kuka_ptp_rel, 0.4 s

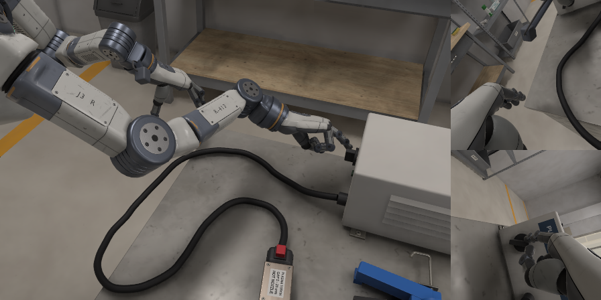R joints 43 23 -52 66 -14 -63 48, 614 -258 68, 20 -52 -83, 96 -8 28, 0, tips 32 78 94, 33 115 119, 5 40 64, -10 38 59, -22 38 54. L joints 22 13 -55 117 -5 -97 56, 384 1 89, 0 0 -100, -100 0 0, 96, tips 15 12 123, 21 -106 124, 4 -106 125, -13 -107 122, -28 -104 102. Torso joints 629. Camera 141 -817 693, 31 70 -64, 91 -41 0

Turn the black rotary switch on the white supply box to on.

R: PTP_REL {A1 -1.35, A2 0.39, A3 -0.09, A4 -0.56, A5 -1.02, A6 1.32, A7 1.39}
R: SET_index({index_x -3.1, index_y -3.5, index_z 1.0})
L: PTP_REL {A1 0.05, A2 -0.02, A3 0.06, A4 -0.16, A5 0.09, A6 0.08, A7 -0.04}
